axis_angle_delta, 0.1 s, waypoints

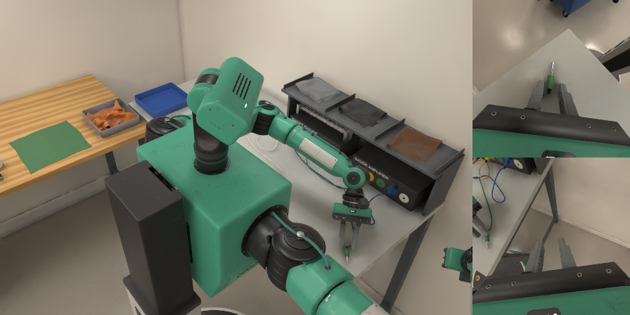R 496 -441 1009, 48 33 -81, 55 -83 -1, 26. L 437 -166 870, -46 -38 -80, -64 77 1, 26. Base. Camera -343 -571 1891, 49 59 -64, 77 -64 0

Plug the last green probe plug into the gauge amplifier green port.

right position: 0.0 0.0 0.0; rotation: -0.69 0.12 -0.72 0.3
left position: -0.4 -0.3 -0.9; rotation: -0.23 -0.20 0.95 0.2
base: 0.0 0.0 0.0
